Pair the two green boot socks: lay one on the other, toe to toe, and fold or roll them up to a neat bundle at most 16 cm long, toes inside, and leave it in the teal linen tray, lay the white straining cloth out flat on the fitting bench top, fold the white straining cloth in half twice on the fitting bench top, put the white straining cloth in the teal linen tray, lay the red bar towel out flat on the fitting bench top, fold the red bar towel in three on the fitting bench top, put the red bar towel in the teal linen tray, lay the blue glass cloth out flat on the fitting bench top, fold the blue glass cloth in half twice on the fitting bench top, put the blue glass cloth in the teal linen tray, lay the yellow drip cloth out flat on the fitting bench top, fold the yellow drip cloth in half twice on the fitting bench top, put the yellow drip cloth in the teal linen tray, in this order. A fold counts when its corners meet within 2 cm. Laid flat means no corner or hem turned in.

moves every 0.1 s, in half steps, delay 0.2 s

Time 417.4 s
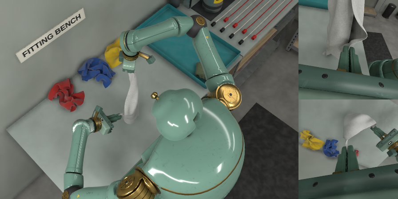C561 R486778438492599509486508401002e563741467 L471838414569550552559502420002e442811315

R511508504497530502500 L494496489493496508500
R512508506496532501500 L494494489493498508500
R510508507496532501500 L496492491493498508500
R512508509496532501500 L496492491493496508500
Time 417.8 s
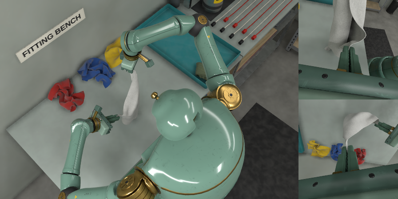C561 R487780438493599509464505407002e565740467 L469836411565556552561502421002e439807313

R512510509496530501500 L496494491493496508500
R513508508497530502500 L496494491492498509500
R513508508496530501500 L496494491492498509500
R510506507497518500500
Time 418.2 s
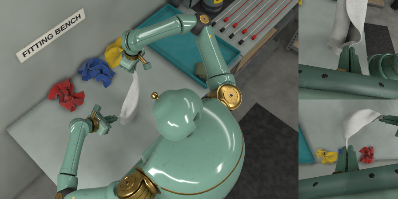C561 R489781439494600507443503418002e567738467 L467834409560561551563502423002e437804311

L504502499
hold
R506502501
hold
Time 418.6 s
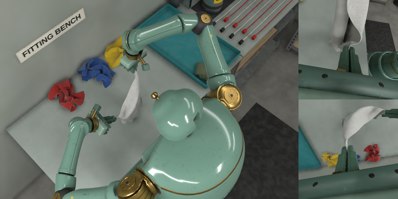C561 R489782440495600507434502425002e568738467 L465833408558564550564502423002e436802311

R507502502498504501500 L504502499497498502500
R509504506498516501500 L502500496495498506500
R513508508497526500500 L497496492492498509500
R514510509496530498500 L496492491492498509500
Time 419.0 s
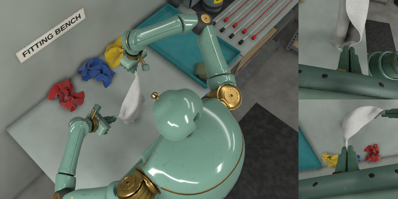C561 R490782440494600506432501426002e568738467 L465833408557565550564502423002e436802311

R513510510496532498500 L496492491492498509500
R513510510497532500500 L494492489490498510500
R514510509497532500500 L493492488490498510500
R515510506497530500500 L493490490492498509500
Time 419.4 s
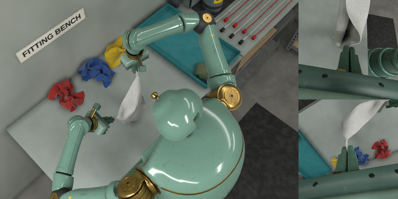C561 R491784441497600505417500444002e570736467 L463831406552571547565502424002e434798310

R515512506498532497500 L496490491490498507500
R514512509496532498500 L496490491490498510500
R514512509496530498500 L496490491490498510500
R516512508497530500500 L496488491492498509500
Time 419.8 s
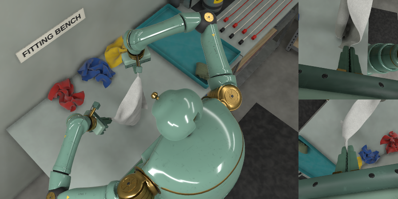C561 R493786441499600504406500465002e571735467 L460828403547577544566502425002e432794310

R516512508497532500500 L496488488492498509500
R516512508497532500500 L496488488490496510500
R515512506499532498500 L494486489490496510500
R516512508499532498500 L494484489488498511500
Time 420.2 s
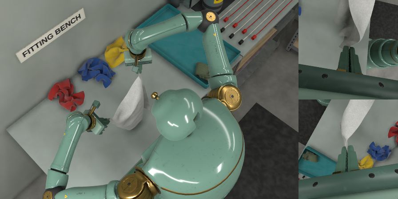C561 R495788442500600502401500487002e573735468 L458825400541582540568502426002e430789310

R516514508499532498500 L495484486487498512500
R518516507500532500500 L495484486487498512500
R519516506500532500500 L493482488487498512500
R519516506500532500500 L493480488486498511500
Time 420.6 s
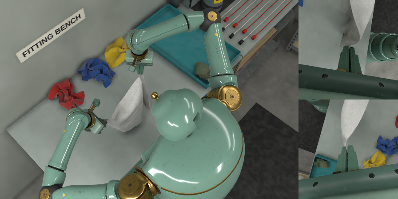C561 R497790443501600501401501511002e575734468 L456821397533588535569502428002e428784311

R519516506500530500500 L496480488486498511500
R519514506500530500500 L499478488487496512500
R521514504500532500500 L499476488487496512500
R522514503500532500500 L500474487485498514500
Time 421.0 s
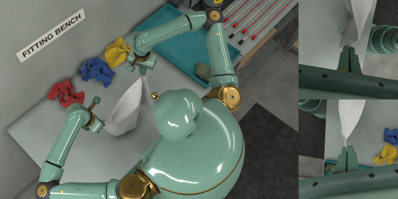C561 R500793443501600501406500534002e578733468 L453817394525593527570501429002e427777313

R522516503500532500500 L502470486485498514500
R523518500500528500500 L504464482482498516500
R524518499499522498500 L506460478477500520500
R524516499500520500500 L509460478477500520500
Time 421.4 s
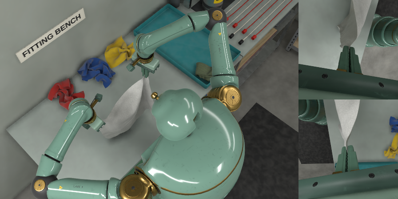C561 R503796442501600500416500555002e581733468 L452811390515597518572502430002e426769316

R523514498500516500500 L510462483480500517500
R520512497500512500500 L509468486485500514500
R516510501502510499500 L508476491490500510500
R511506504 L508488497
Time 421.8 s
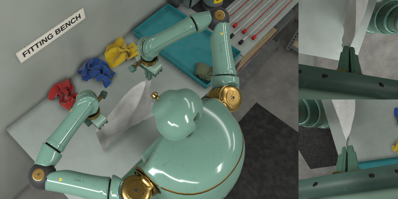C561 R506799440501600500424500565002e583733468 L452803384501600503571501430002e427756321

hold
hold
hold
hold
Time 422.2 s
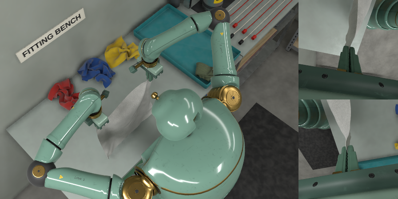C561 R507800440501600501426500568002e584733468 L452801383498600500571501430002e428751323

R509502506 L506498505
R509504508 L509498508
hold
R509502508 L509498508
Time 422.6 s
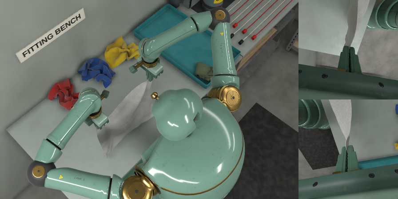C561 R507800440501600501426500568002e584733468 L452800383498600500571501430002e428751323

hold
hold
hold
hold
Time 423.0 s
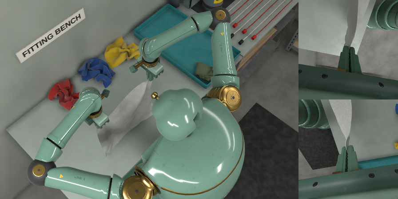C561 R507800441501600501426500568002e584733468 L453800383498600500571501430002e428751323

hold
hold
hold
hold
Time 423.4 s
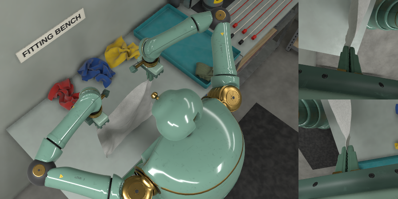C561 R507800440501600501426500568002e584733468 L453800383498600500571501430002e428751323

hold
hold
hold
hold
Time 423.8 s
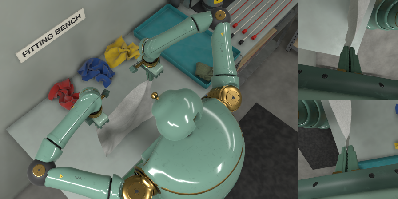C561 R507800440501600501426500568002e584733468 L453800383498600500571501430002e428751323

hold
hold
hold
hold
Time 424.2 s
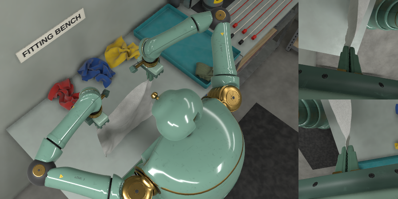C561 R507800440501600501426500568002e584733468 L453800383498600500571501430002e428751323

hold
hold
hold
hold
hold
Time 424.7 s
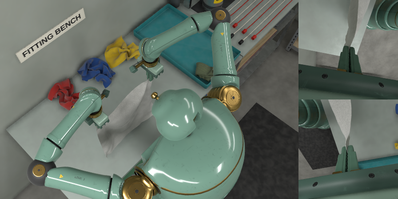C561 R507800440501600501426500568002e584733468 L453800383498600500571501430002e428751323

R516502498499500498500 L515498496499500498500
R527502490 L525498486
R539502478498502497500 L538498477498500497500
R548502471496502495500 L547500472496500495500
R553504467496500495500 L553500467495500494500
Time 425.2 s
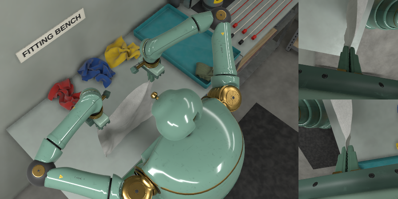C561 R509800439501600500426501567002e585733468 L454800382498600499571501430002e428750322

R556504465495500496500e444468482 L552500463495500494500
R557502462494502495500 L552500463495500494500
R557502462495502494500 L552500463494502495500
R555504466495500494500 L555502466494502495500
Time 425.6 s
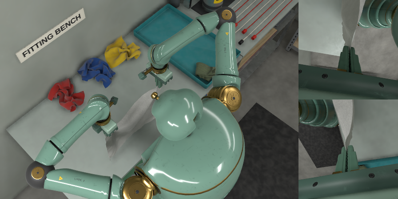C561 R519800430504600497426505568002e590732468 L463800373502600496571496430002e428748320

R554508469495500494500 L558506467495500494500
R555516466494502492500 L558516467494500492500
R554526465493502490500 L556528465494500492500
R544538475492500489500 L545542474494500492500
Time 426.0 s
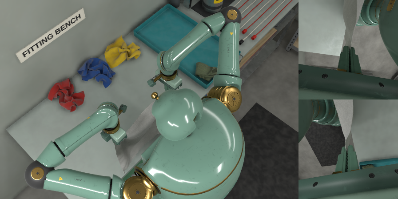C561 R529801421507600494427510567002e595731467 L474801364505600493571491430002e429747320

R532548489493500490500 L532550483494500492500
R522564496495498494500 L519558496
R519574498 L511562504
R517574500 L508566507
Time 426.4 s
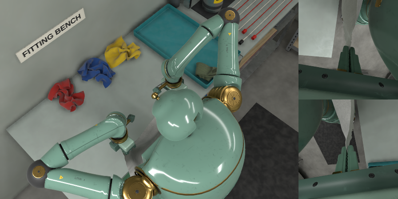C561 R536808415513598488429518568002e593734469 L482809357510599488570484430002e428752322

R516570498 L506568508e489580416
R514566502501496502500e395514494 L504564512
R509560508502498503500 L499556516501498502500
R496554521504498505500 L488550524
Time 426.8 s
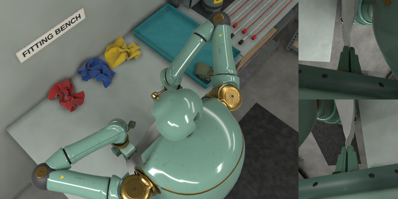C561 R536823414515598487429519568002e586743472 L482824357511599488570483430002e427765323

R479554536505500504500 L476548531501500502500
R466552545 L464544539502500503500
R462552546502502503500 L461544544
R462552546 L460542547
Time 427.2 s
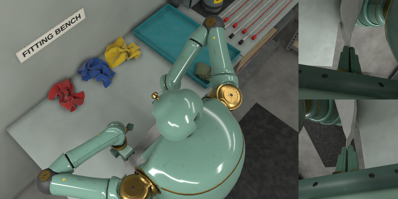C561 R534834416513599489427517567002e581749473 L478835360510599488570484430002e428774321

R464550545502500503500 L462540546503500500500
R464544545 L465538544504500502500
R465540544 L470540540
R467540542 L473538540
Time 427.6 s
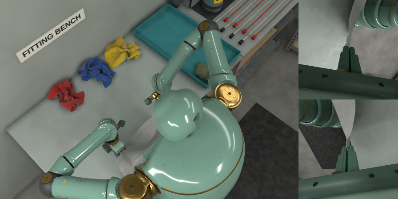C561 R525845425511599490427515567002e577756473 L468844369509599489570486430002e428780320

R467540540 L473534540
R467540540 L470534540
R467540542 L467538540
R466538545 L464538539
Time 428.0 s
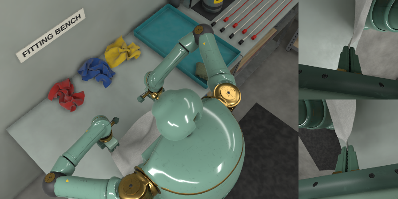C561 R517853433511599490427515567002e572762473 L461852377508599490570487430002e430785322

R466536545 L464536539
R467538542 L466534541
R466540541504500502500 L468536544
R467540540 L468536544501500502500
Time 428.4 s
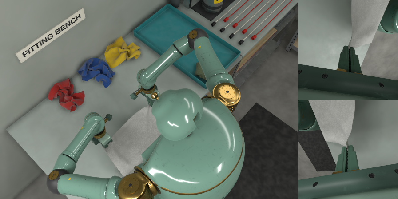C561 R508861441511599490427515567002e567768472 L452861385508599490570487430002e432789325

R466536538502500503500 L467534542502500503500
R464532539502500503500 L465530544
R463530540 L464526542504500502500
R466528538502500503500 L467524540
